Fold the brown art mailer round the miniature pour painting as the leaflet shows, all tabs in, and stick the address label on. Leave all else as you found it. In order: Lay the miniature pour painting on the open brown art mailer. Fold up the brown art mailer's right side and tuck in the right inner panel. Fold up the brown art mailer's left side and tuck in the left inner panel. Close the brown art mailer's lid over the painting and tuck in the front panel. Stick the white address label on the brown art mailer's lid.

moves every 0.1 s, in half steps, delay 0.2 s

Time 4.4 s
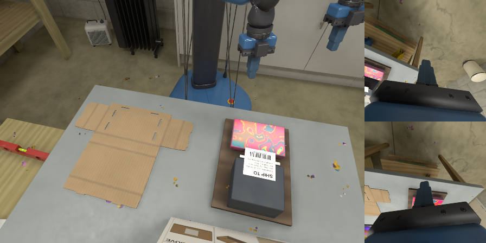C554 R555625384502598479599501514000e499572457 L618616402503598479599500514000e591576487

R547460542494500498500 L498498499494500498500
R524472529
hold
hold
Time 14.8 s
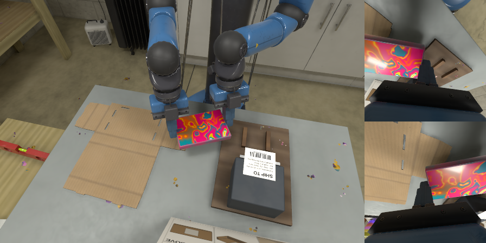C554 R489638336503597474598502521000e481591430 L530639345509597475597497523000e581595416

B503500484
B502500484
B502500484
R514500505501498496500 B503500484
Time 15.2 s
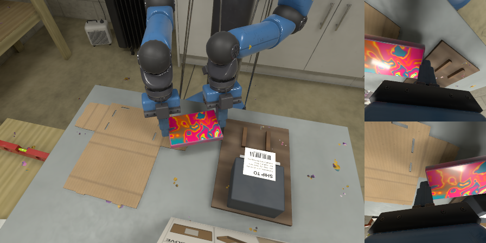C554 R483638337502597474599502517000e480591432 L525638344507597475598497518000e579595413

B503501485
R513500502 B502501487
B501500490
B501500492
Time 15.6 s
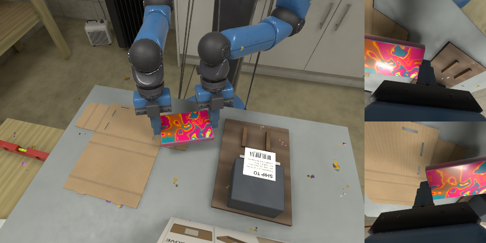C554 R478638339501597474599502512000e478591433 L520639344506597475599497514000e577595410

B501500494
hold
B500500499
B500500497
